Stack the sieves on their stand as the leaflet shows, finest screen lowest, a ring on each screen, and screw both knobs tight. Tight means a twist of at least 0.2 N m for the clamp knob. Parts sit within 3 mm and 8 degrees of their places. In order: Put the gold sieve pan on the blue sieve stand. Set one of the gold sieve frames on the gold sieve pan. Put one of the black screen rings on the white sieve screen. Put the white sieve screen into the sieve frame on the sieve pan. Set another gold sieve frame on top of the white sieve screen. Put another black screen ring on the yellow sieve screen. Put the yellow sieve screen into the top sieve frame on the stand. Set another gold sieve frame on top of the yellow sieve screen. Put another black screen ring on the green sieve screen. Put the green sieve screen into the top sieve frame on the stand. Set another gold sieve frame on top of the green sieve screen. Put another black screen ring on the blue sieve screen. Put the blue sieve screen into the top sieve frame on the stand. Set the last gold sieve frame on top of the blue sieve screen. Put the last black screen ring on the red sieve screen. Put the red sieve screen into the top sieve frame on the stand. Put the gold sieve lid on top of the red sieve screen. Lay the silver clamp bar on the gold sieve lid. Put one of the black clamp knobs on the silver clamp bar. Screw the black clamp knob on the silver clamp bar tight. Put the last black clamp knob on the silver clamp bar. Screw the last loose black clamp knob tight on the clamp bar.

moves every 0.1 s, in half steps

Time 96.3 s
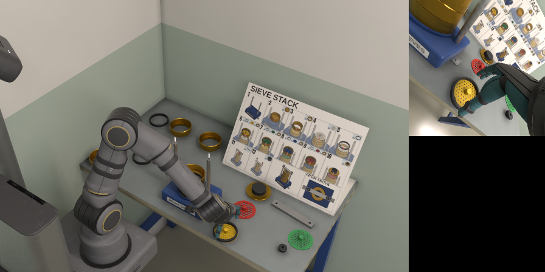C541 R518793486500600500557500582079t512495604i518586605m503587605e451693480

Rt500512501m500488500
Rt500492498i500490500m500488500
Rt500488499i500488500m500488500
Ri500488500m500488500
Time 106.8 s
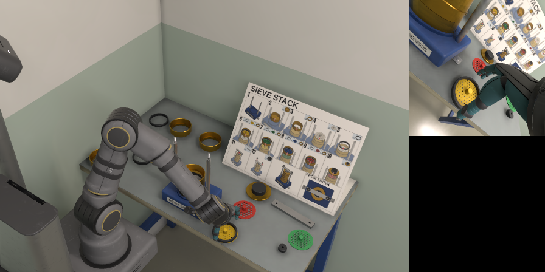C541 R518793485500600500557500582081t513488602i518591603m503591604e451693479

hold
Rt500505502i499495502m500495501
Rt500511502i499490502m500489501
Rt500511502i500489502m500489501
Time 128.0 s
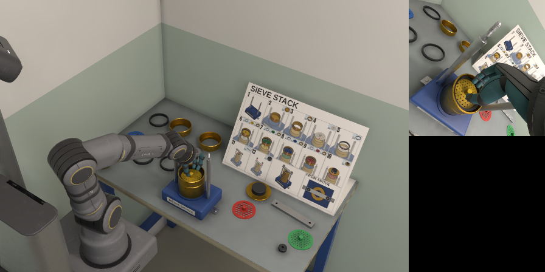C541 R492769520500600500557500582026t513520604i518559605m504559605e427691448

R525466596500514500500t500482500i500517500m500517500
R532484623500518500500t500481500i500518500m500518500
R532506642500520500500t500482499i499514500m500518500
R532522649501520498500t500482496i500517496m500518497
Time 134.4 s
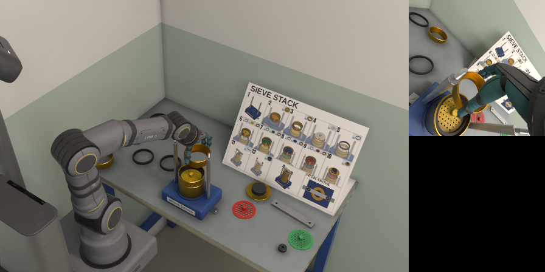C541 R495759528501600501560499580080t513491604i518583605m503583605e427690453

R473520445
R486518470
R493512484499498502500
R499506494
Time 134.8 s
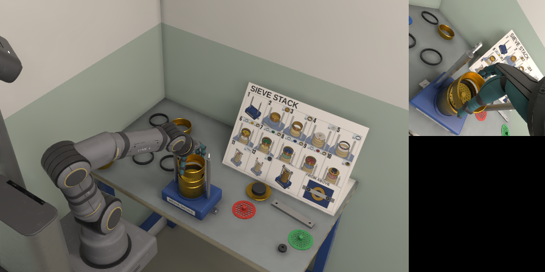C541 R492762520500600500557500582080t513491604i518583605m503583605e424692447

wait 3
R502500501
hold
hold
R502502501
R500508500
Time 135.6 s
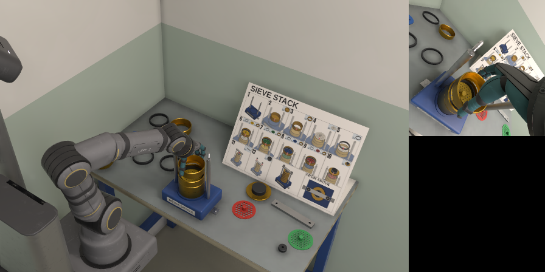C541 R492762520500600500557500582080t513491604i518583605m503583605e424692447

R500512500
R500514500
R503516499
R503516499
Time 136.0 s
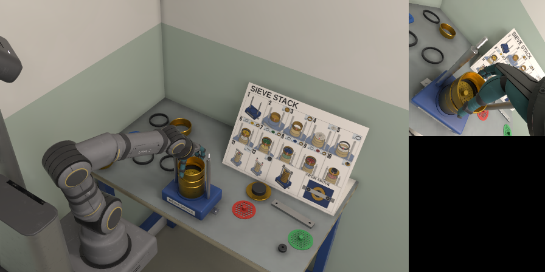C541 R492764520500600500557500582080t513491604i518583605m503583605e425692447

R503516499
hold
hold
hold
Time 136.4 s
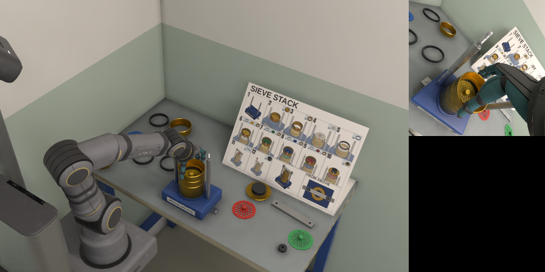C541 R492766520500600500557500582080t513491604i518583605m503583605e425692447

hold
Rt500516503i499490501m501494500
Rt500503501i500498500m500499500
R502502501t500499500i500501500m500501500
Rt500498499i500501500m500501500
Rt500498499i500502500m500502500
Rt500498499i500502500m500503500
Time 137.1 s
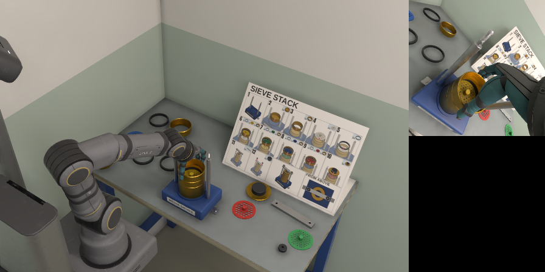C541 R492766520500600500557500582081t513488603i518585605m503585605e425692448

Rt500494497i500508498m500508499
Rt500497498m500507498
Rt500499499i500505498
Rt502501501
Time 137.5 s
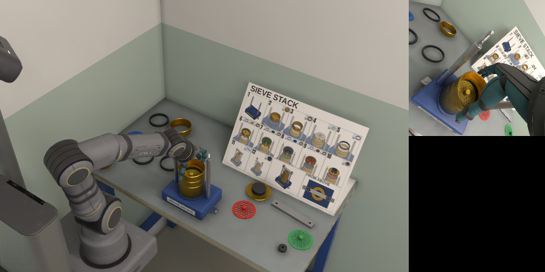C541 R492766520500600500557500582081t513484601i518592603m503592604e425692448

hold
hold
R500494500t498501500
R500480500
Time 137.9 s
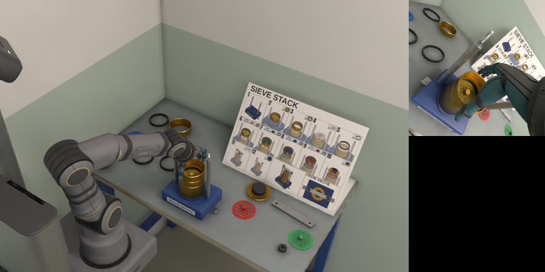C541 R492766520500600500557500582081t514486602i518593602m503593603e425692447

R504464509500502500500
R513454532500510500500
R523454561500524500500
R527468597498538499500
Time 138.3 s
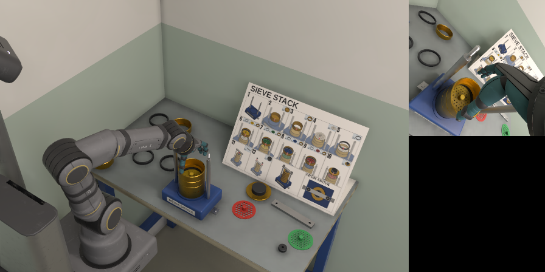C541 R493760523500600500560500580081t513486602i518593602m503593603e425691450

R520490623500552500500
R496518636500562500500
R466542634502568501500
R439562622503570499500
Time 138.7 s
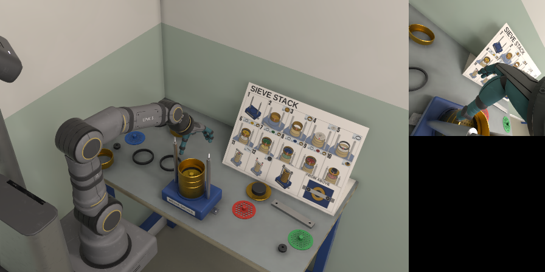C541 R494761542499600498581502559081t513486602i518593602m503593603e430689466

R421578604504570498500
R414590586505566496500
R415596569505560496500
R425594552505548496500
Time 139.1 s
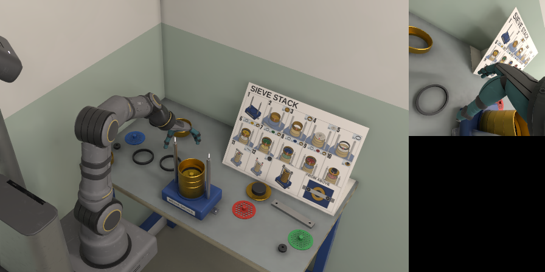C541 R481773556499600499596501528081t513486602i518593602m503593603e437690480

R441584539504538498500
R459568524503526499500
R474550515
R487532506500508500500
